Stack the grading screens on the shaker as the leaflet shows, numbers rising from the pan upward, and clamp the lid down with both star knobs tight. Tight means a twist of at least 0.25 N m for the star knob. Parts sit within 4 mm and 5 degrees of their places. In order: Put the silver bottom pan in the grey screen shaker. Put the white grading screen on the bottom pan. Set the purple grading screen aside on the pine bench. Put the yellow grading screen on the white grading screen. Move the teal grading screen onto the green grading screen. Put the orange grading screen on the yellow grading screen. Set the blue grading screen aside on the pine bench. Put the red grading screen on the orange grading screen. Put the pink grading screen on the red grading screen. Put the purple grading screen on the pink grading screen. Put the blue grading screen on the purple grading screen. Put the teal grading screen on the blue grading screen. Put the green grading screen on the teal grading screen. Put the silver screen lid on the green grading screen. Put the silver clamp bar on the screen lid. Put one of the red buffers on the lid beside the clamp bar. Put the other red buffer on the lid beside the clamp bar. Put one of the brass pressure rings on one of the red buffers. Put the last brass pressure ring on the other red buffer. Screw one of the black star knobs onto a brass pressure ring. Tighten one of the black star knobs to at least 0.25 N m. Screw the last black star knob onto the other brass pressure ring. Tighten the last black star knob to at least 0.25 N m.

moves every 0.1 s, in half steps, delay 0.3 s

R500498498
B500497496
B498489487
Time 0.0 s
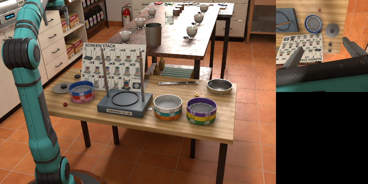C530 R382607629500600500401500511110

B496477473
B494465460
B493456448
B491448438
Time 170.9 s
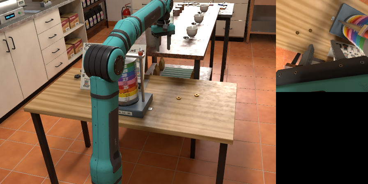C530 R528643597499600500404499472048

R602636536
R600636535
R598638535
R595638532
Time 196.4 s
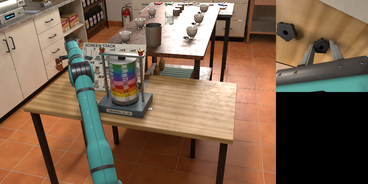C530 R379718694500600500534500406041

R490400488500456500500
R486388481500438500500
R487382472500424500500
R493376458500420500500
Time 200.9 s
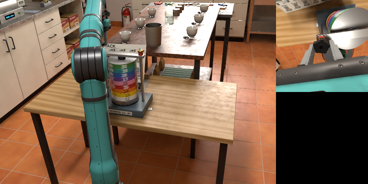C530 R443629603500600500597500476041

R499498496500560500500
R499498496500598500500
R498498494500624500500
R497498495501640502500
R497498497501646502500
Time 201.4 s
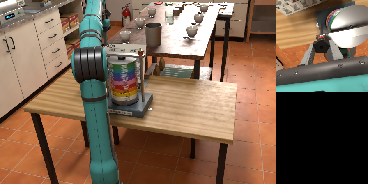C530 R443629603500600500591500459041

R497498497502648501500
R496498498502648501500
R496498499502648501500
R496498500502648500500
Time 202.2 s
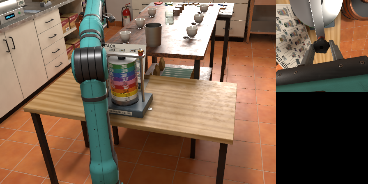C530 R443629603500600500457500410041

R499498502502648501500
R499498502502648501500
R500498502500648500500
R500498502500648500500
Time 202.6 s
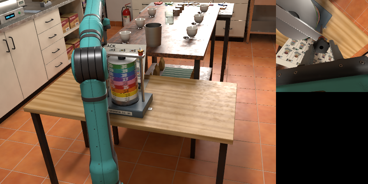C530 R442629603500600500405500470041

R502498502502648500500
R503498501502648499500
R503498500500648500500
R503498500500648500500
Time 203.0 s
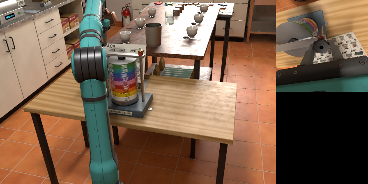C530 R442629603500600500413500550041

R503498499500650500500
R503498497500650500500
R502498496500648500500
R502498496500648500500
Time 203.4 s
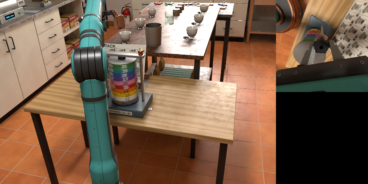C530 R443629604500600500478500597041

R503498495500646500500
R503498496500632500500
R502498496500608500500
R501498496500572500500
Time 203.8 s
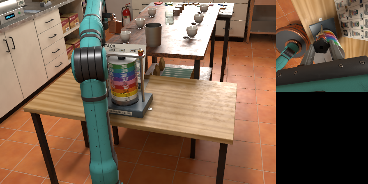C530 R443629604500600500557500582041

hold
hold
hold
R501498496500502500500
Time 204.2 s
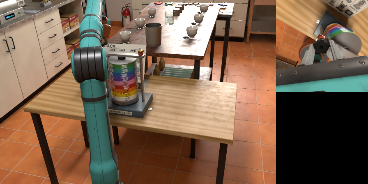C530 R443629603500600500592500538041

hold
hold
R500498496500500500514
R500498496500500500513
hold
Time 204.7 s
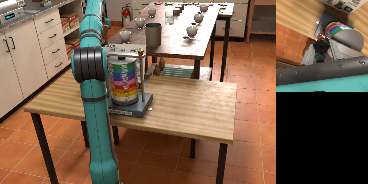C530 R443629603500600500594500535041

hold
R501498498500490500500
R500498500500464500500
R500498500500432500500
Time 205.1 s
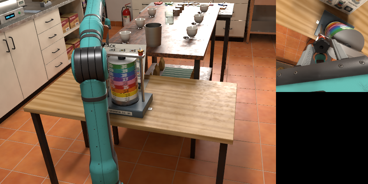C530 R443630603500600500594500535054

R498496499500396500500
R498496499500372500500
R497496498501358498500
R497498497501354499500
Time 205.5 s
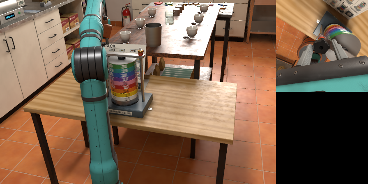C530 R443630604500600500579500561054

R498498497502352499500
R499498496500350500500
R500496496500350500500
R498496496500350500500
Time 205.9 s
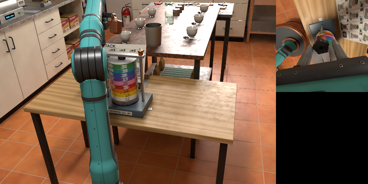C530 R443630604500600500512500599054

R499496496502352501500
R498498495502352501500
R500498494500352500500
R499498496500352500500
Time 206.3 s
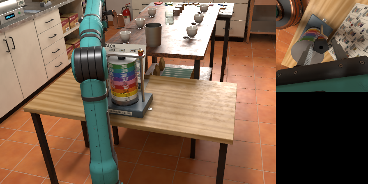C530 R442630604500600500427500568054

R500496496500350500500
R501496496500350500500
R502496494502350500500
R501498494502352500500
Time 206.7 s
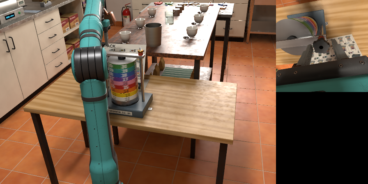C530 R442630603500600500400500502054

R502498494500352500500
R502498497500352500500
R501498499499352501500
R501496497498352501500
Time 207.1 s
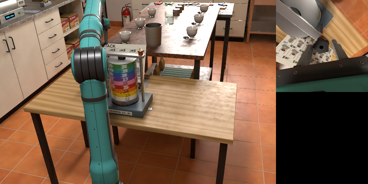C530 R443630603500600500431501428054

R501496497500350500500
R502496498500360500500
R502498496500380500500
R503498497500412500500
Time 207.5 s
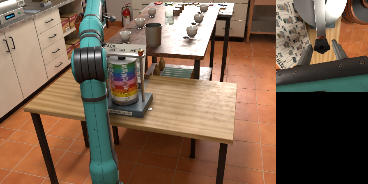C530 R443630603500600500507500400054

R501498498500448500500
R499496497500476500460
R500496497500492500460
R500498497500498500460
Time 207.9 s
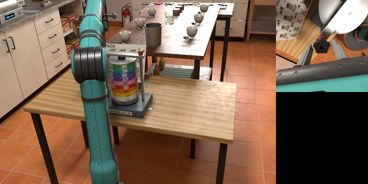C530 R443630603500600500559500419054

R500498497500500500490
R500498497500510500490
R500498497500536500490
R500498497500570500500
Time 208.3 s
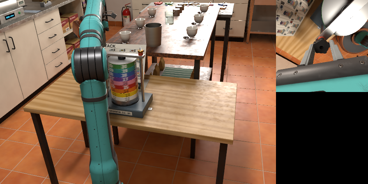C530 R443630603500600500562500422041

R497498498500604500500
R497498498500628500500
R496498499500642500500
R496498497500648500500
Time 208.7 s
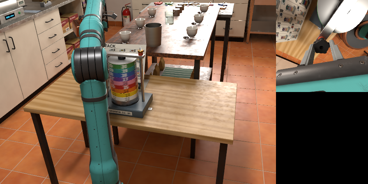C530 R443630603500600500536500407041

R498498498500648500500
R498498498500648500500
R497498499501650502500
R498498501501650502500
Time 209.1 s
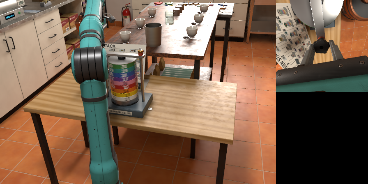C530 R443630603500600500458500409041

R499498501501650501500
R499498502502650501500
R500498500502650501500
R500498500502650500500
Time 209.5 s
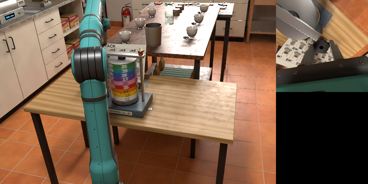C530 R442630603500600500405500469041

R500498500502650500500
R500498500500650500500
R502498499500650500500
R501498499500650500500
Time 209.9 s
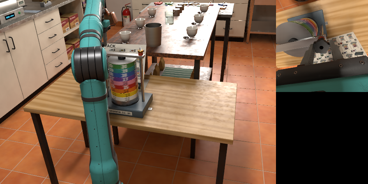C530 R442630603500600500413500550041

R503498500502650501500
R503498499500650500500
R502498498500650500500
R502498498500650500500
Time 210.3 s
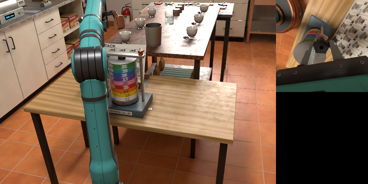C530 R443630604500600500478500598041

R502498498502648500500
R501498497502640499500
R500498497500620500500
R500498497500590500500
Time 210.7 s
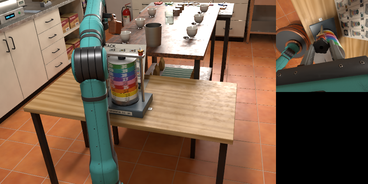C530 R443630604500600500558500582041

R499498497500554500500
hold
hold
hold
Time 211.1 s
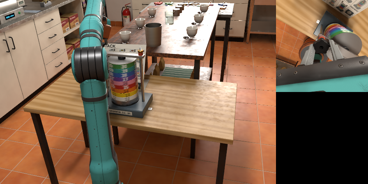C530 R443630603500600500592500538041

hold
R501498498500500500514
R501498498500500500513
hold
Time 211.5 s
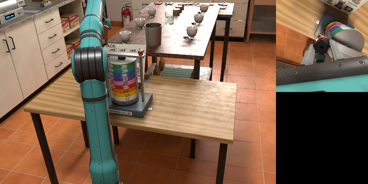C530 R443630603500600500594500535041

hold
R500496496500498500500
R500496496500478500500
R499496497500450500500
R499496497503412499500
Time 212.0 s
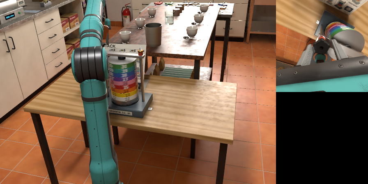C530 R443630604500600500594500535054

R499498497503382499500
R499498497501364498500
R500498497500356500500
R499498498500352500500
